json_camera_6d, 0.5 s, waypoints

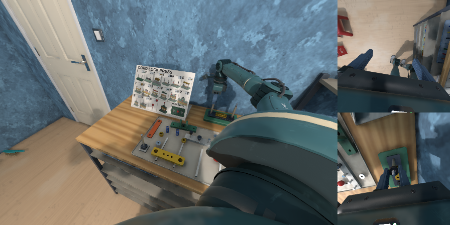R 278 -73 753, 0 79 62, 38 -57 73, 25. L -448 245 144, -14 71 69, 62 -48 62, 110. Base. Head -42 38. Camera 1358, 0 -79 -62
{"right": {"position": [0.278, -0.073, 0.753], "rotation": [-0.923, -0.239, 0.301, 0.385, -0.568, 0.727], "gripper": 0.025}, "left": {"position": [-0.448, 0.245, 0.144], "rotation": [-0.774, -0.512, 0.373, 0.619, -0.484, 0.619], "gripper": 0.110}, "base": [0.000, 0.000, 0.000], "head": [-0.733, 0.666]}

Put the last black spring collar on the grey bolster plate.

{"right": {"position": [0.278, -0.068, 0.758], "rotation": [-0.923, -0.240, 0.300, 0.384, -0.568, 0.727], "gripper": 0.000}, "left": {"position": [-0.448, 0.244, 0.144], "rotation": [-0.774, -0.512, 0.373, 0.619, -0.484, 0.619], "gripper": 0.110}, "base": [0.000, 0.000, 0.000], "head": [-0.732, 0.666]}
